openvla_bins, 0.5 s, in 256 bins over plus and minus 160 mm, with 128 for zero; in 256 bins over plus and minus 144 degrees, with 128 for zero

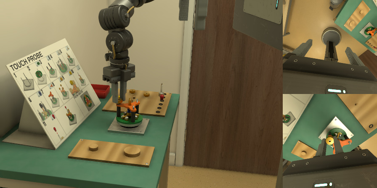R -80 15 1393, -3 94 34, 72 -22 66, 24. L 111 -166 872, -3 94 34, -18 -34 92, 110. Camera 592, 3 -94 -34

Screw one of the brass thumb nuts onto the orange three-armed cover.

128 128 128 126 181 147 35 128 128 128 128 128 128 255
